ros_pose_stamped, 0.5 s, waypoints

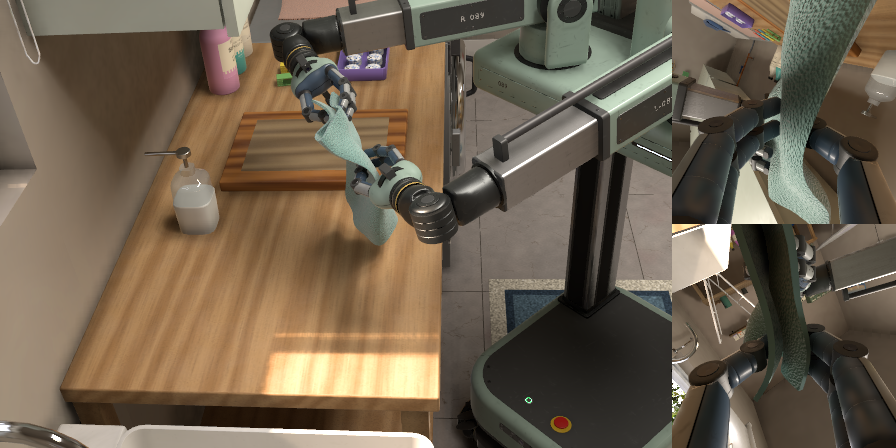R 562 -216 285, 28 95 -10, -87 30 40, 4, tips 0 -14 147, 12 7 148, -12 7 148. L 559 -147 212, -28 -94 -20, 91 -19 -37, 3, tips 0 12 146, 12 -9 148, -12 -8 148. Camera 1302 800 1051, -45 -64 -62, -77 63 -9
right_pose: {position: {x: 0.5623, y: -0.2164, z: 0.2846}, orientation: {x: -0.311, y: 0.673, z: 0.503, w: 0.444}}
right_gripper: {position: 0.0038}
right_thumb: {thumb_x: 0.0000, thumb_y: -0.0135, thumb_z: 0.1465}
right_index: {index_x: 0.0115, index_y: 0.0075, index_z: 0.1482}
right_middle: {middle_x: -0.0115, middle_y: 0.0073, middle_z: 0.1479}
left_pose: {position: {x: 0.5592, y: -0.1469, z: 0.2123}, orientation: {x: 0.520, y: 0.574, z: -0.571, w: 0.271}}
left_gripper: {position: 0.0034}
left_thumb: {thumb_x: 0.0000, thumb_y: 0.0120, thumb_z: 0.1460}
left_index: {index_x: 0.0115, index_y: -0.0086, index_z: 0.1483}
left_middle: {middle_x: -0.0115, middle_y: -0.0085, middle_z: 0.1482}

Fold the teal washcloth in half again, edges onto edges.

right_pose: {position: {x: 0.5612, y: -0.2239, z: 0.2790}, orientation: {x: -0.261, y: 0.608, z: 0.574, w: 0.482}}
right_gripper: {position: 0.0000}
right_thumb: {thumb_x: 0.0000, thumb_y: -0.0014, thumb_z: 0.1418}
right_index: {index_x: 0.0115, index_y: -0.0031, index_z: 0.1438}
right_middle: {middle_x: -0.0115, middle_y: -0.0024, middle_z: 0.1441}
left_pose: {position: {x: 0.5592, y: -0.1467, z: 0.2126}, orientation: {x: 0.529, y: 0.565, z: -0.568, w: 0.280}}
left_gripper: {position: 0.0000}
left_thumb: {thumb_x: 0.0000, thumb_y: 0.0003, thumb_z: 0.1412}
left_index: {index_x: 0.0115, index_y: 0.0026, index_z: 0.1439}
left_middle: {middle_x: -0.0115, middle_y: 0.0017, middle_z: 0.1442}
